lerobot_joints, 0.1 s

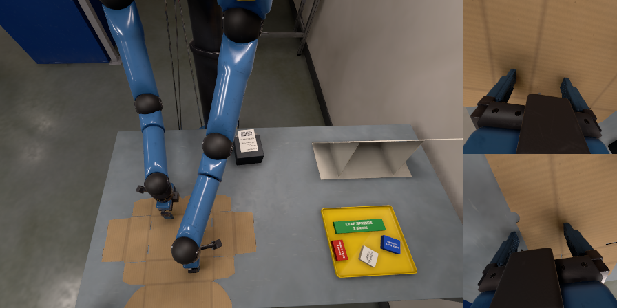R joints -36 34 60 -2 -92 -77, 539 108 16, 5 -1 -100, 92 39 5, 94. L joints 7 43 44 0 -87 -71, 664 284 15, 0 0 -100, -90 -44 0, 93. Torso joints 670. Base. Camera 652 407 894, -43 -16 -89, -38 93 2
{"right_j1.pos": -36.0, "right_j2.pos": 34.0, "right_j3.pos": 59.8, "right_j4.pos": -2.1, "right_j5.pos": -91.6, "right_j6.pos": -76.7, "right_grip.pos": 100, "left_j1.pos": 6.7, "left_j2.pos": 42.7, "left_j3.pos": 44.0, "left_j4.pos": 0.0, "left_j5.pos": -86.8, "left_j6.pos": -70.9, "left_grip.pos": 99, "t1.pos": 670.5, "forward.pos": 0.0, "left.pos": 0.0, "turn_left.pos": 0.0}

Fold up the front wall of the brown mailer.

{"right_j1.pos": -36.0, "right_j2.pos": 37.0, "right_j3.pos": 53.7, "right_j4.pos": -2.5, "right_j5.pos": -88.5, "right_j6.pos": -76.6, "right_grip.pos": 100, "left_j1.pos": 6.7, "left_j2.pos": 45.0, "left_j3.pos": 36.6, "left_j4.pos": 0.1, "left_j5.pos": -82.0, "left_j6.pos": -71.0, "left_grip.pos": 100, "t1.pos": 670.2, "forward.pos": 0.0, "left.pos": 0.0, "turn_left.pos": 0.0}
